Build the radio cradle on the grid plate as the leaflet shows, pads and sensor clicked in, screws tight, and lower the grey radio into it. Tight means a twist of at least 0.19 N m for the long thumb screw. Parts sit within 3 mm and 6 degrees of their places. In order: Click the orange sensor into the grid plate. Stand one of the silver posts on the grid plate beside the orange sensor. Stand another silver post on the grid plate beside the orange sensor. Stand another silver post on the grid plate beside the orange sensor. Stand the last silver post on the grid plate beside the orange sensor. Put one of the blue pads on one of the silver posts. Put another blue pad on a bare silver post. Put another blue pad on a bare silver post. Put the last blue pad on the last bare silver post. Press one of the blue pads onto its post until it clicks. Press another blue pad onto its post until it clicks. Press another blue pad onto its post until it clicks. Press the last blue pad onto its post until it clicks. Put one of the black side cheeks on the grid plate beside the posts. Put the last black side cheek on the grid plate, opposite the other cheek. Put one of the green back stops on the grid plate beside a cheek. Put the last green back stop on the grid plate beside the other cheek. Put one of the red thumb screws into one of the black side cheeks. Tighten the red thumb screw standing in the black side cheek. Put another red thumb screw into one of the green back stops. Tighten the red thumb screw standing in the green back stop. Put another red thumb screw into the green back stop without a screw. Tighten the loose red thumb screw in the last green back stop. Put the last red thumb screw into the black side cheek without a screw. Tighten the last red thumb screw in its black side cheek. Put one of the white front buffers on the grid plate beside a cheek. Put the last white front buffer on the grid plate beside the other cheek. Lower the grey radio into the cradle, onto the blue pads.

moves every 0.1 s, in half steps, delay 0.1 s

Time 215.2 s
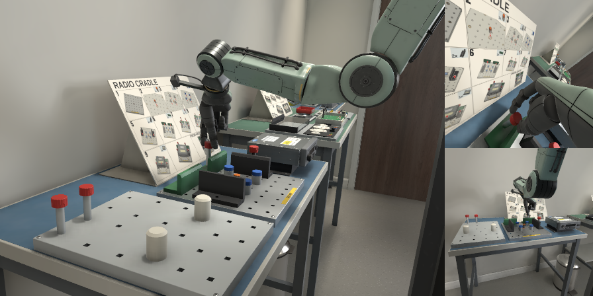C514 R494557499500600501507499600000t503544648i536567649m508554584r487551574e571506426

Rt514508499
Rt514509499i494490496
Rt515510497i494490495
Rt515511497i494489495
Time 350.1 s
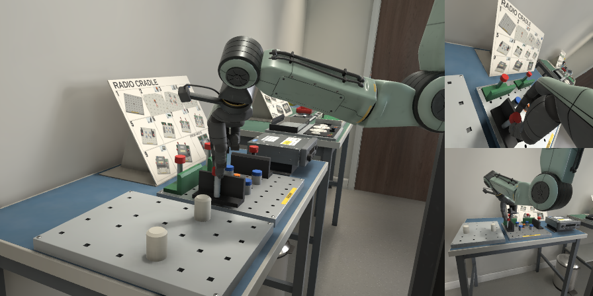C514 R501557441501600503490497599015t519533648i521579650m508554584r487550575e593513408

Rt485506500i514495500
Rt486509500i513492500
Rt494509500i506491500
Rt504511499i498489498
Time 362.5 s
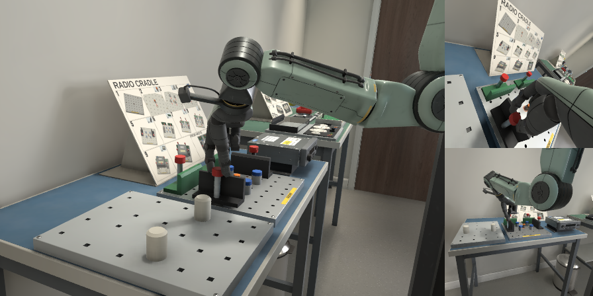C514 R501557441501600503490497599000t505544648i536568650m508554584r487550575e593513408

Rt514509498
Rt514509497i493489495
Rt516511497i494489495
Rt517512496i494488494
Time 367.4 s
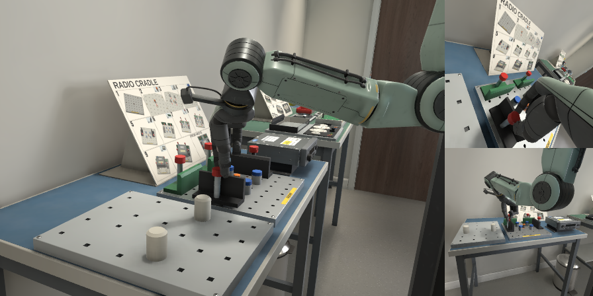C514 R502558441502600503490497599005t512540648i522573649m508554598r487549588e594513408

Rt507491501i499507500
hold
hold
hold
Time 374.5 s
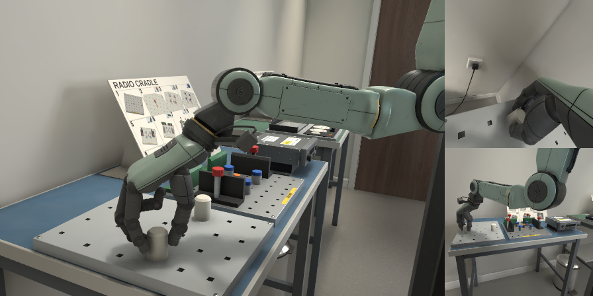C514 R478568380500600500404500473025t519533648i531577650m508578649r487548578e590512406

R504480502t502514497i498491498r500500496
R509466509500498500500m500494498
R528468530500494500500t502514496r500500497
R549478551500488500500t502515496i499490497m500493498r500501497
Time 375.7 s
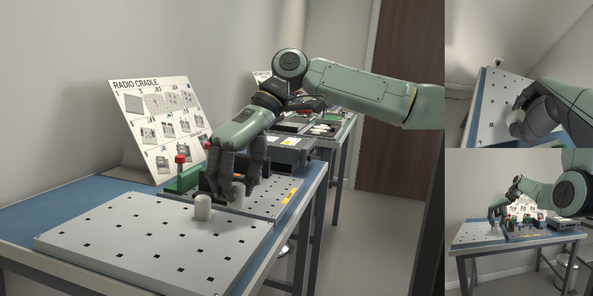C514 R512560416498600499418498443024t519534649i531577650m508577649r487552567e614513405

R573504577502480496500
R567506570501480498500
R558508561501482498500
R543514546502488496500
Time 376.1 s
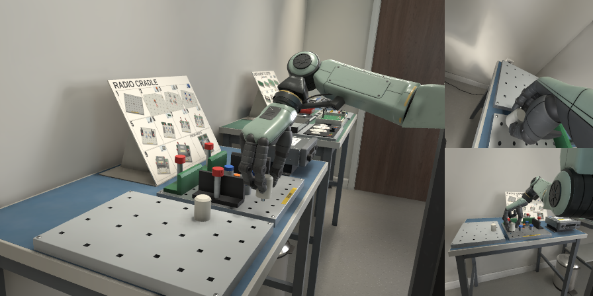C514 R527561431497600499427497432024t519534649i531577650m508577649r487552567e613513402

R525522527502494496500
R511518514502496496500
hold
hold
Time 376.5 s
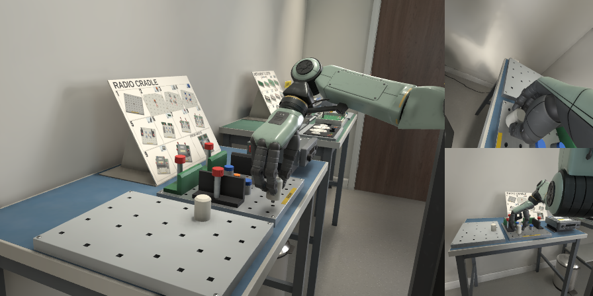C514 R532564437498600499430498428024t519534649i531577650m508577649r487552567e611513402

hold
R500500500
R500506500
R500510500
R500510500
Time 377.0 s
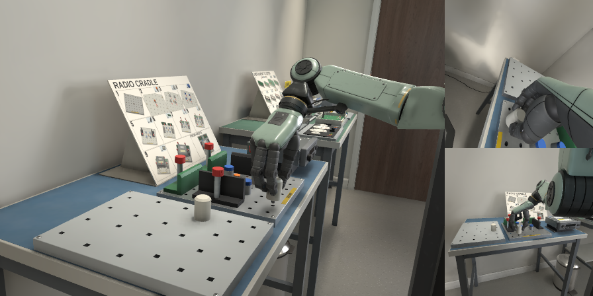C514 R532565437499600500430499428024t519534649i531577650m508577649r487552567e611513402

R500508500
R500506500
R500506500
R500510500
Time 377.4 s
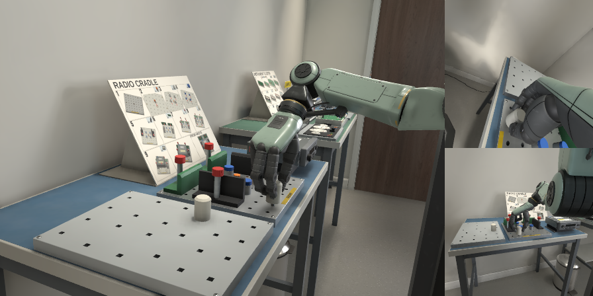C514 R532566437499600500430499428024t519534649i531576650m508577649r487552567e611513402

R500500500
hold
hold
hold
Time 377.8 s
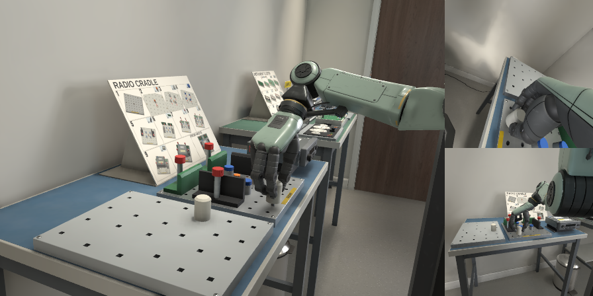C514 R532566437499600500430499428024t519533649i531576650m508577649r487552567e611513402

hold
hold
R498504499
R498508499
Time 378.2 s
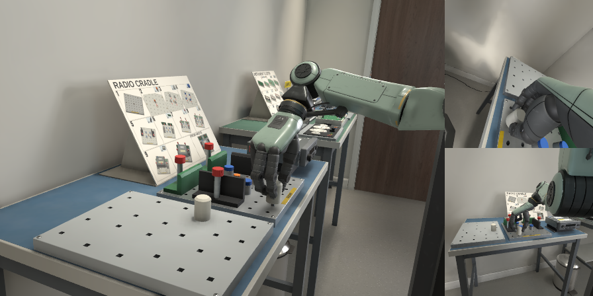C514 R532566437499600500430499428024t519533649i531576650m508577649r487552567e611513402

R500510500
R501514498
R499512497
R498506499
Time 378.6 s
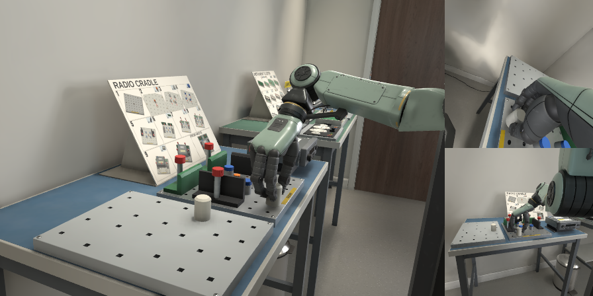C514 R532569437499600500430499428024t519533649i531576650m508577649r487552567e611513402

hold
hold
Rt502517496i499491498m499494498
Rt501507498i499496499m500497499
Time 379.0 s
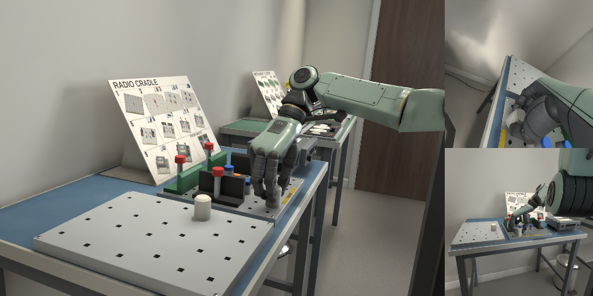C514 R532569437499600500430499428024t519533649i531576650m508577649r487552567e611513402

Rt500499500i499500500m501500500
R501502498i500501500m500501500
Rm500501500
Rt501500500i500501500m500501500
Rt500501500i500500499
R500488500500502500500t500497500i500503500m500503500
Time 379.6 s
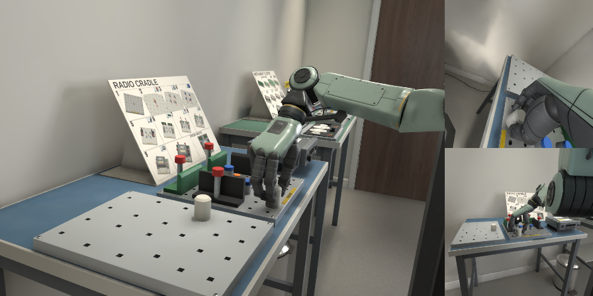C514 R532569437499600500430499428028t519531649i531578650m508579649r487552567e611513402

R500470500t500494500i500508500m500508500r500498504
R498456499m500507500r500498506
R493452497500502500500t501498500m500503501r500499506
R475456487500510500500i500501500r500499507
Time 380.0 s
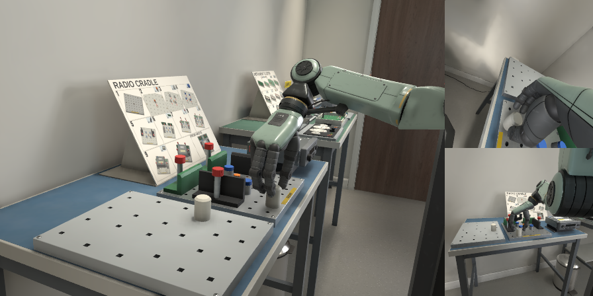C514 R532563437499600500430499429040t519526649i531585650m508586649r487550571e611513402

R451462473500522500500t500501500m500499500r500499506
R428470461500532500500r500499505
R411480453500540500500
R407490449500544500500
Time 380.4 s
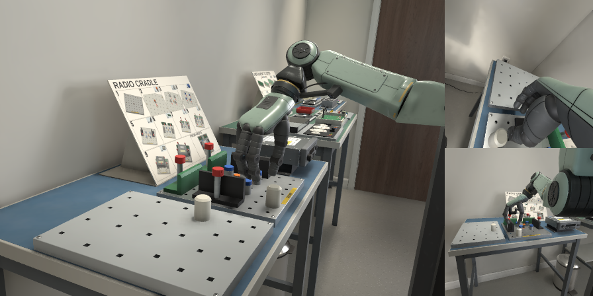C514 R522555431500600500420500440040t519526649i531586650m508585650r487549579e611513403

R405496448499544502500
R414500452498540504500
R428504461498534504500
R449512472499524502500
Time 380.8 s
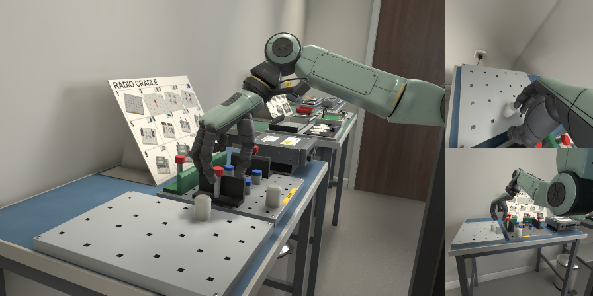C514 R502554420501600500405501469040t519526649i531586650m508585650r487549580e608513407

R470520484501514503500
R486520492
R497512497499502502500
hold
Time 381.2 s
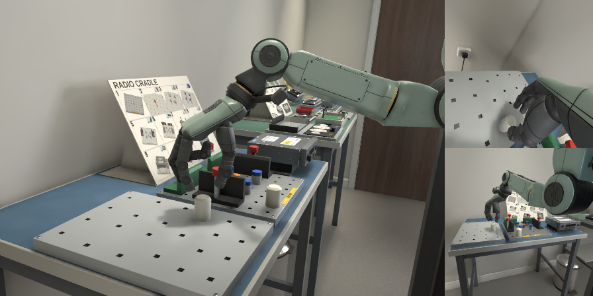C514 R494557416501600500402501481040t519526649i531586650m508585650r487549580e605513408

hold
R501526503
R501548503
R501552503
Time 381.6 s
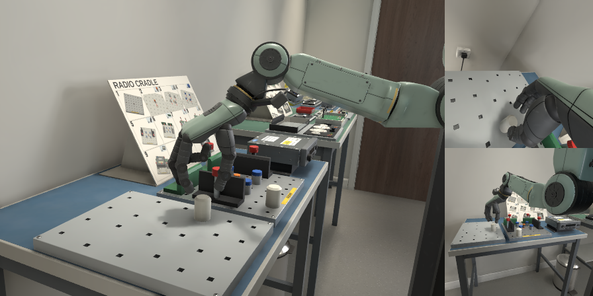C514 R494561416500600500402500481040t519526649i531586650m508585650r487549580e606513408

R499542502t500503500i500497500m500498500
R500524500t500506500i500494500m500495500
Rt500506500i500494500
R500500500t500505500i500494500m500495500
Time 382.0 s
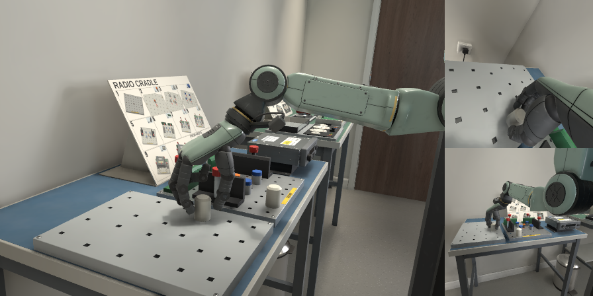C514 R494569416500600500402500481032t519531649i531581650m508582650r487549580e607513408

Rt500505500i500494500m500495500
Rt500501500i500499500m500499500
R500500500500502500500t501508498i499497499m499497499r500500499
Rt501515495i498493497m499494497r500500496
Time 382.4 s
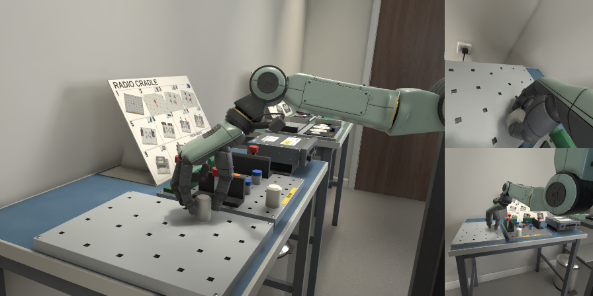C514 R494568416500600500402500481027t519532649i531578651m508579650r487549580e607513408

Rt502520494i498490497m499491496
Rt501518495r500500496
Rt501518495i499490497r500500497
R500496500r500500497
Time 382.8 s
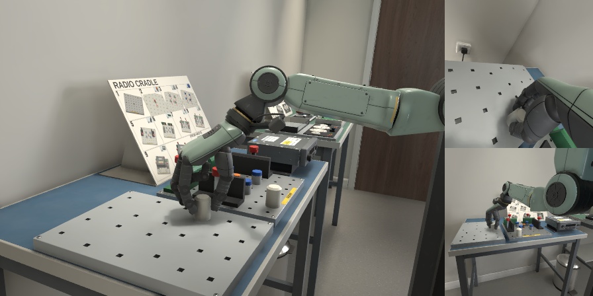C514 R494569416500600500402500482024t520535648i531578650m507578649r487549575e607513408

R502478501r500501497
R505458504
R513442515500504500500r500501497
R528434530500506500500
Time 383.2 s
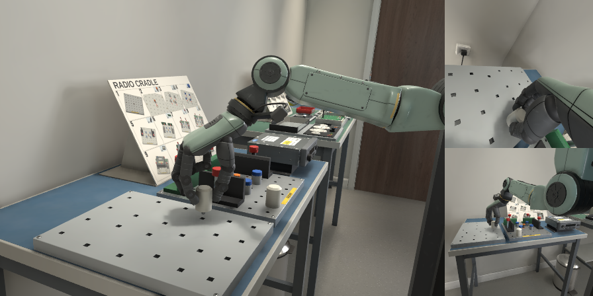C514 R495562417500600500402500483024t519535648i531577650m507578649r487550571e607513408

R551440552500510500500r500501497
R571450572500516500500
R580464580500518500500
R581478583501518498500r500501499
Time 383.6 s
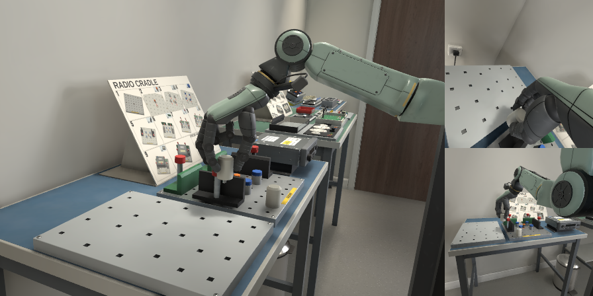C514 R507550430498600499400498492024t519535648i531577650m507578649r487551568e613513405

R579490582501518498500
R576496580501518498500
R575502578501516498500
R575508576502516496500
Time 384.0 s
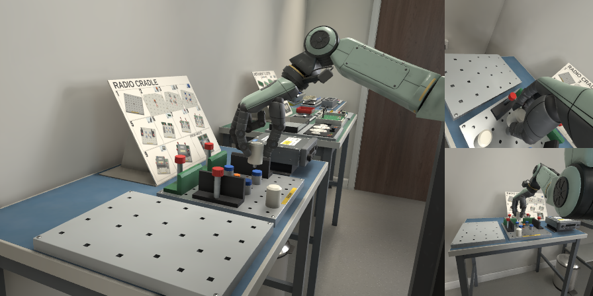C514 R524547447498600499400498505024t519535648i531577650m507578649r487552567e618512397

R574512575502516496500
R572520574501516498500
R572530574501516498500
R562546566501514498500
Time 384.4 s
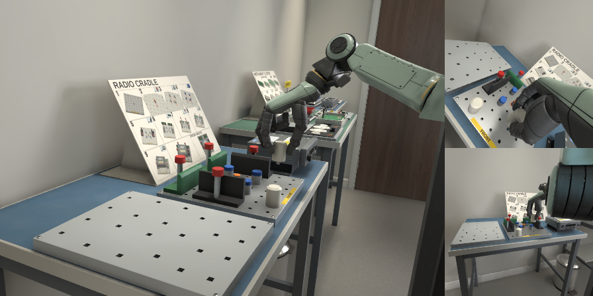C514 R540551464498600499402498517024t519535648i531577650m507578649r487552567e615512392

R549556553501512498500
R530556531
R514550513503504497500
R505530504
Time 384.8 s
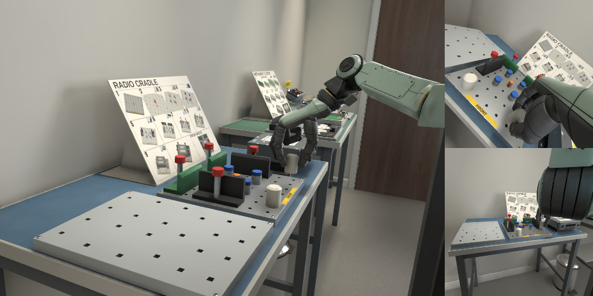C514 R549563474498600499403498525024t519535648i531577650m507578649r487552567e612512391

R500510500
hold
hold
hold
R501504498
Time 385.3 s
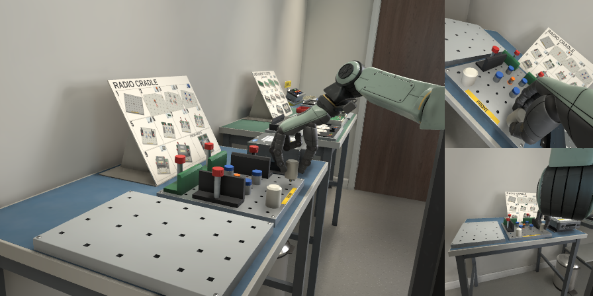C514 R549565474499600500403499525024t519535648i531577650m507578649r487552567e612512391

R499508497
R499510497
R500508500
R500506500
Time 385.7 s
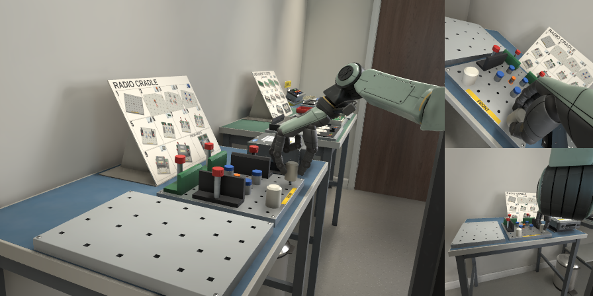C514 R549566473499600500403499525024t519535648i531577650m507578649r487552567e612512391

R500506500
R500508500
R500508500
R500508500
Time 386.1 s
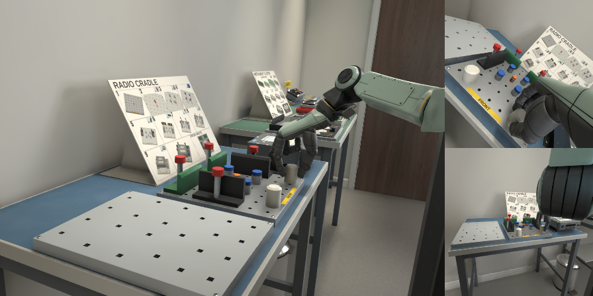C514 R549568473499600500403499525024t519535648i531577650m507578649r487552567e612512391

R500510500
hold
hold
hold
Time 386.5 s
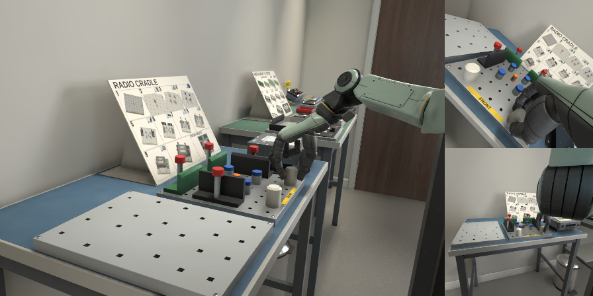C514 R549569473499600500403499525024t519535648i531577650m507578649r487552567e612512391

Rt501512497i499494498m500495498
Rt500503500i500499500m500499500
Rt500499500i500501500m500501500
hold
Rt500499500i500501500m500501500
R500502500
Rt500497500i500504500m500504500
Rt500496500i500504500
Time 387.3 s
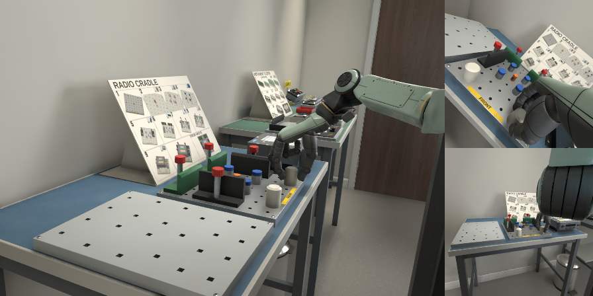C514 R549570473499600500403499525029t519532649i531580650m507581650r487552567e612512391

Rr500499502
Rr500498506
R500490500r500497508
R500470500i499501500r500498508
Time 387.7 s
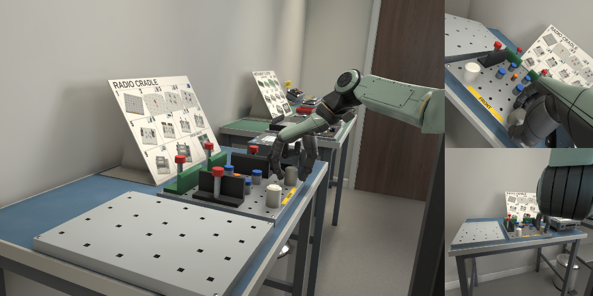C514 R549569473499600500403499525036t519529649i531583650m508584650r487550572e612512391

R500454500m501500500r500499506
R500450500
R500460500
R500482500r500500501
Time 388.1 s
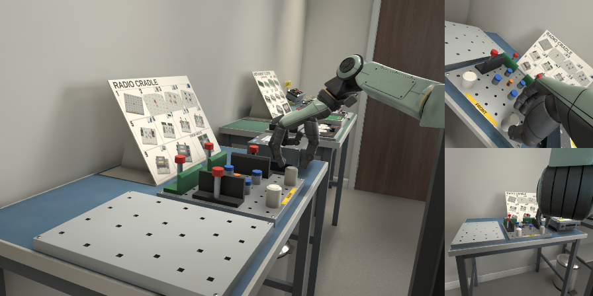C514 R549560473499600501403499525037t519528649i530584650m508584649r487548579e612512391

hold
R500500500
hold
B498500499
B492500495
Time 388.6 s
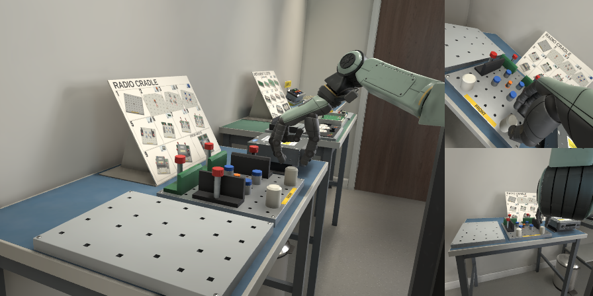C514 R549559473499600500403499525037t519528649i530584650m508584649r487548580e612512391

B482500490
B472500484
B463501478
B456501473
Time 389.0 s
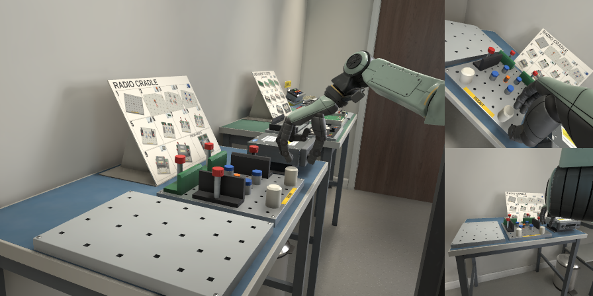C514 R556559478499600501404499527037t519528649i530584650m508584649r487548580e618512395

R504500502 B450501472
R502500501 B445502470
B442502468
B441502469
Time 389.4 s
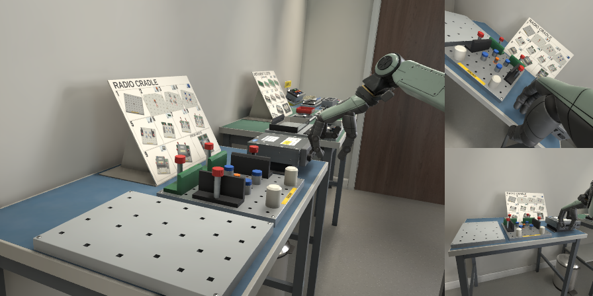C514 R582559493499600500407499536037t519528649i530584650m508584649r487548580e636512404

B442502469
B444502470
B449501473
B455501476
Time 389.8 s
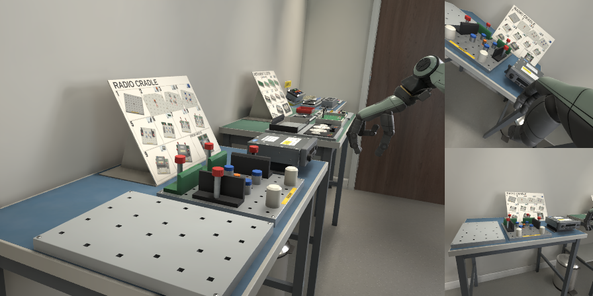C514 R614559507499600500410499545037t519528649i530584650m508584649r487548580e658512413

B462501479
B470501484
R496500498 B480501490
B490500495
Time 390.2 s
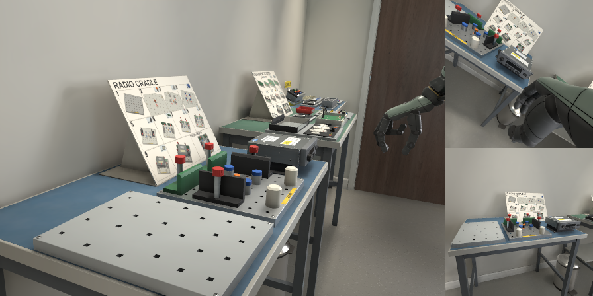C514 R636558514499600500414499550037t519528649i530584650m508584649r487548580e673512418

hold
hold
hold
hold
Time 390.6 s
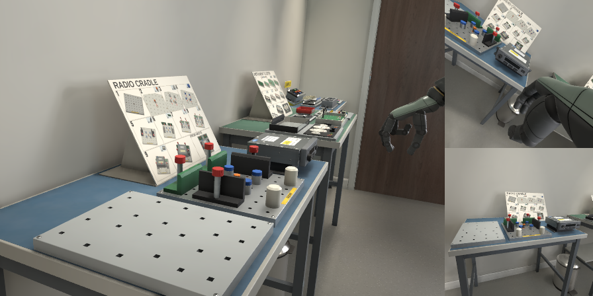C514 R638559515499600501414499551037t519528649i530584650m508584649r487548580e676512418

hold
hold
hold
hold
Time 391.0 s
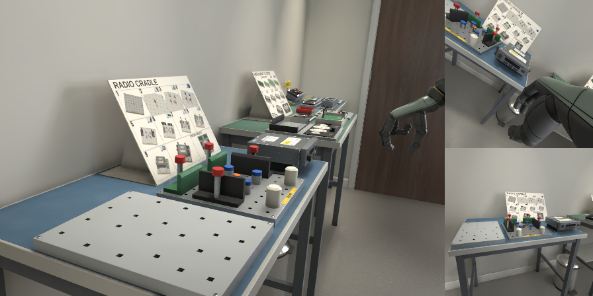C514 R638558515499600501414499551037t519528649i530584650m508584649r487548580e675512418

Rt500498501i500503501m500501501
Rt500489502i500513503m499508502r500499507
Rt500475501i499523502m499522502r499505535
Rt501470500i497532499m498531501r497531559
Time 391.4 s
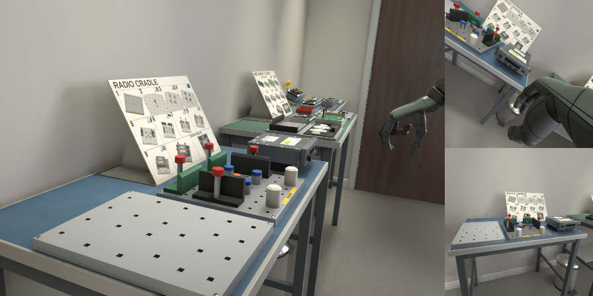C514 R638558515499600501414499551052t519521650i530594652m508590651r487547585e675512418

Rt501471497m498524500r496572553
Ri498515497m498520498r496569527
Rr501543504
Rr501515498
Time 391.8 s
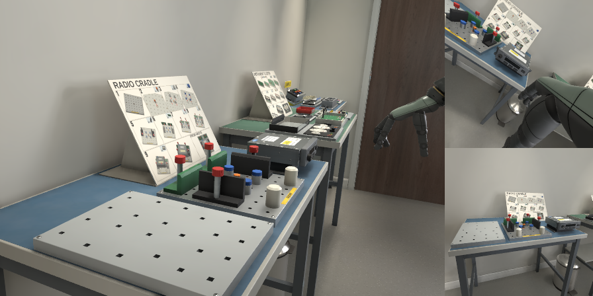C514 R638559515499600501414499551112t520490648i527621650m506620651r482611647e675512418

Ri500501500m500501499r502503499
R488494508504502500500t500503501i500494501m500496500r501497499
R471486520513504499500t500507501i500490501m500493500r500493500
R451476535523508502500t500510501i500489500m500491500r500491500
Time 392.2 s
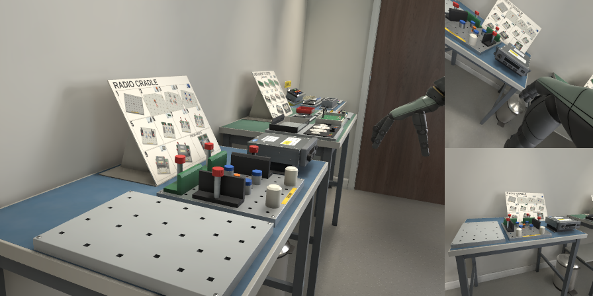C514 R637558516499600502414498552115t520488648i527623650m505624650r484623646e676512418

R430466547532512508500t500510500i500490500m500490500r500490500
R422464550534514511500t500510500i500490500m500489500r500489500
R424466547535514516500t500510500i500490500m500489500r500489500
R430468543534514518500t500510500i500491500m500489500r500490500
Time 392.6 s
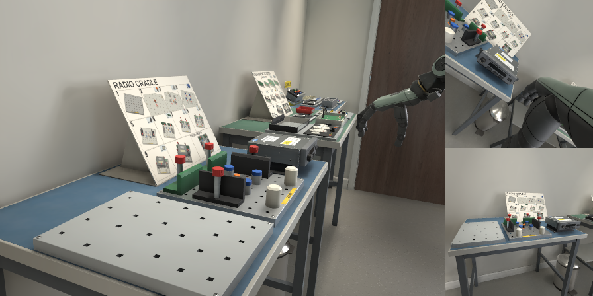C514 R624551526496597522419484557089t520501649i527608650m505611650r484610645e679512419

R434472538532514521500t500509500i500496500m500495500r500495500
R438474531531510523500t500503500i500497500m500495500r500496500
R442478526530508525500t500503500
R448480523529506524500t500501500i500498500m500499500
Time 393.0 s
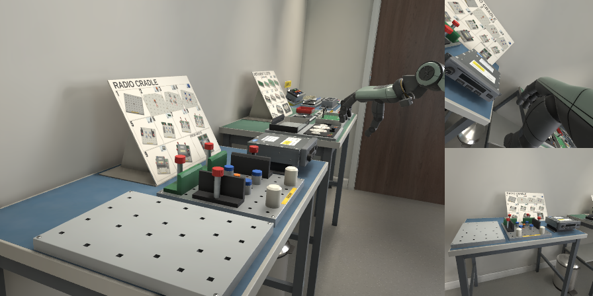C514 R608545535486588545429460558070t520512649i527600650m505602650r484601646e683512421

R451484517528504526500t500508499i500495499m500498499
R455488512525502527500t499501500i500501500m500499500
R459490508525498527500i500502500
R462494502523496526500t500497500
